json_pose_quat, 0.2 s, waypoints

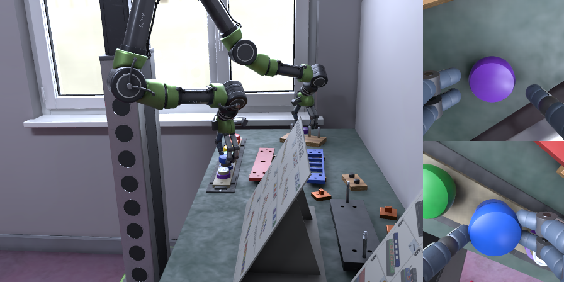R 220 -70 60, 1 -3 -100, 58 -82 3, 42, tips 0 -29 145, 12 29 146, -12 31 147. L 512 433 37, 0 0 -100, -71 70 0, 64, tips 0 41 145, 12 -40 146, -12 -40 146. Base. Camera 402 -1485 557, -15 94 -29, 99 15 -5
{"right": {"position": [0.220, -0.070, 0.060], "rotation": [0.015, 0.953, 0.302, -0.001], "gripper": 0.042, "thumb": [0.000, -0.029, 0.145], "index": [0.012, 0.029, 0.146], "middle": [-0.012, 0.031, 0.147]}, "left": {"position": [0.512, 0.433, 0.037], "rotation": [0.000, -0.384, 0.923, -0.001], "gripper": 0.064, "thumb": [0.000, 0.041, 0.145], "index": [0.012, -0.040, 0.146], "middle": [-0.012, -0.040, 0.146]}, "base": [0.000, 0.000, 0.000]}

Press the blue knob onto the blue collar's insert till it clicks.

{"right": {"position": [0.220, -0.070, 0.053], "gripper": 0.027, "thumb": [0.000, -0.006, 0.137], "index": [0.012, 0.008, 0.140], "middle": [-0.012, 0.009, 0.141]}, "left": {"position": [0.512, 0.432, 0.029], "rotation": [0.001, -0.384, 0.923, -0.001]}}
